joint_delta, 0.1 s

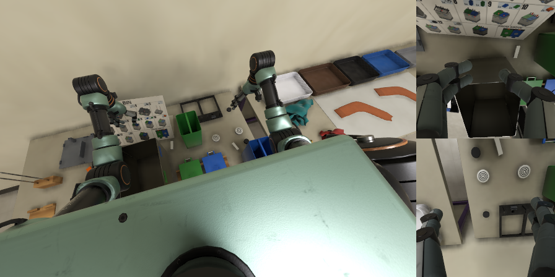R joints 23 18 92 18 -115 -89, 518 -345 294, 0 0 -100, 0 100 0, 126, tips 0 -75 146, 12 74 147, -12 74 147. L joints 30 4 83 4 -113 84, 562 263 296, 0 0 -100, -9 -100 0, 39, tips 0 29 145, 12 -28 147, -12 -27 147. Torso joints 906. Base. Camera 114 -20 884, 40 -11 -91, -27 -96 0

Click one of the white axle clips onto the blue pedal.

R498499505498497501500 L498503503504499500500t500499500i500501500m500500500 B519462511
